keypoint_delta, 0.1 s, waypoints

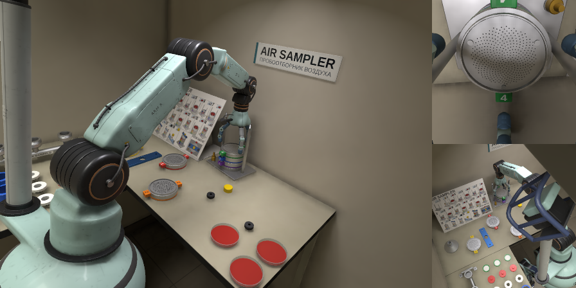R 134 467 995, 1 100 0, -18 0 98, 124, tips 0 -71 147, 60 35 147, -61 35 146. Base. Camera 586, 4 43 90, 99 -10 0

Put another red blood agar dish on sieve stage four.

R494487493497501505498499496t500500500i500500500m501499501 B500500500
